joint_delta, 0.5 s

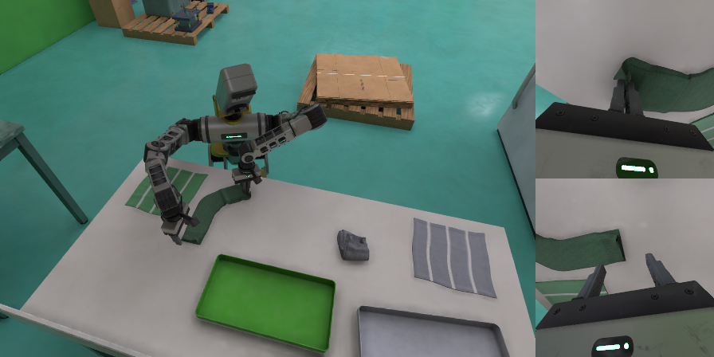R joints 113 16 -110 39 -63 103 -50, 575 -195 892, -7 3 -100, 95 -31 -8, 70. L joints 134 21 -117 118 -56 62 -84, 331 36 815, 3 -8 -100, 27 -96 8, 5. Torso joints 182. Base. Camera 1194 56 1822, -67 6 -74, 9 100 0

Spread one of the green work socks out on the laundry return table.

R499500500500500500500500 L498331548270604666451496 B500500500
